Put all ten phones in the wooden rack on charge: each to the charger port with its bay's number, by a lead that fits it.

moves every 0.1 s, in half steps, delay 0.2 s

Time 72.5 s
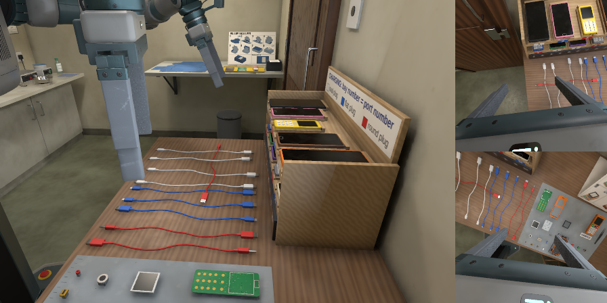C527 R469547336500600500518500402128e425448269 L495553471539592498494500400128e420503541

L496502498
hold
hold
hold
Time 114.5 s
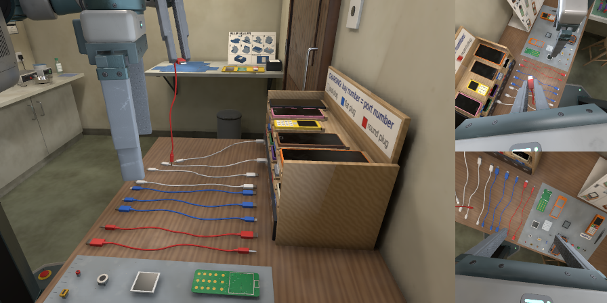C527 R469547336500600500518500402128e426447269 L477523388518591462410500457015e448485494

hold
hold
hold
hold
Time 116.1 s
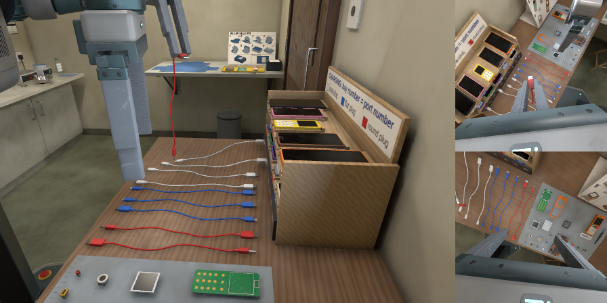C527 R469547336500600500518500402128e426447269 L476522400525591465419500442015e444483504

L493492616502452500500
L493494614500452500500
L493496614500452500500
L493498614500452500500
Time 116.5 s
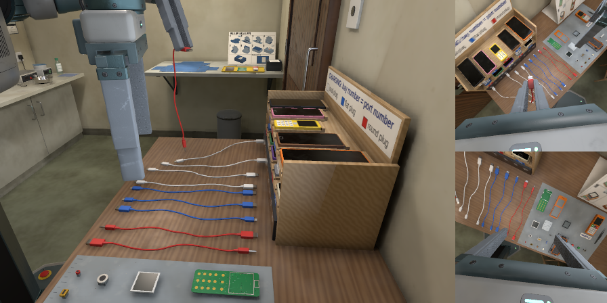C527 R469547336500600500518500402128e426447269 L476521417533591473436500423015e438481516

L493502618500454500500e447496570
L493510624500456500500
L494520628500458498500
L496530628500458498500
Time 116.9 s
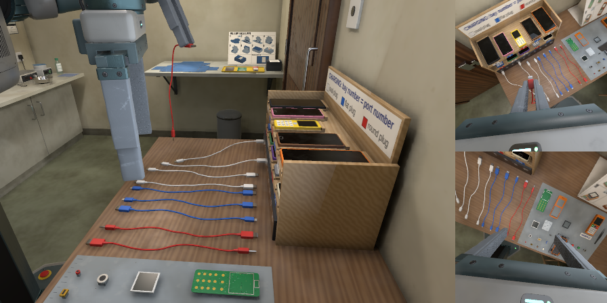C527 R469547336500600500518500402128e426447269 L475521434539590482457500410015e431480527

L501540614500460498500
L509544593500462498500
L522550560500470500500
L536556529
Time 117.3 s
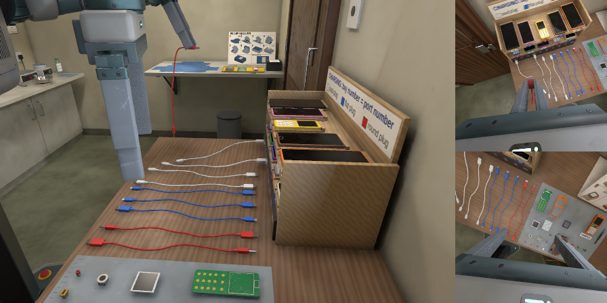C527 R469546336500600500518500402128e425448269 L475525454543590491479500402015e421483539

L554566508
L567574495e526542478
L577580490
L581584488
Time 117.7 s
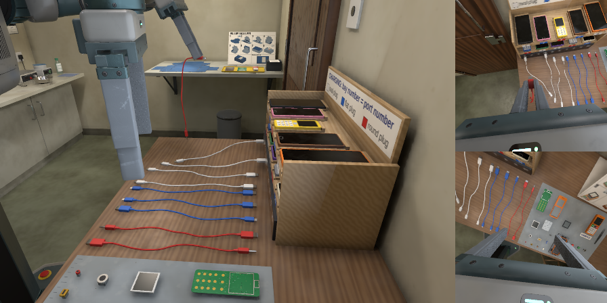C527 R469546336500600500518500402128e425448269 L480533461543590496492500400015e420488541

L577586490
L571588491
L567588493500500496500
L563588493
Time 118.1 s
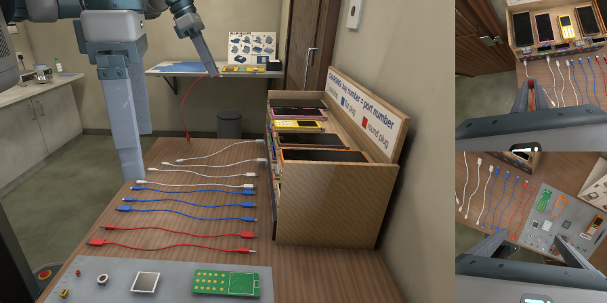C527 R469547336500600500518500402128e426447269 L493546459543590497492500400015e424495537

L561588493e522550468
L559588490500500498500
L555590490
L551592490
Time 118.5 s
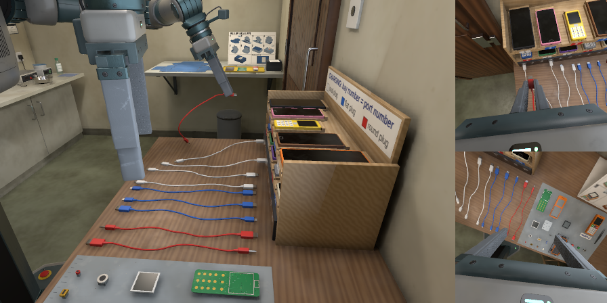C527 R469547336500600500518500402128e426447269 L503560458543590497492500400015e428504532

L547594491
L541596491e515552463
L537596491
L535594489
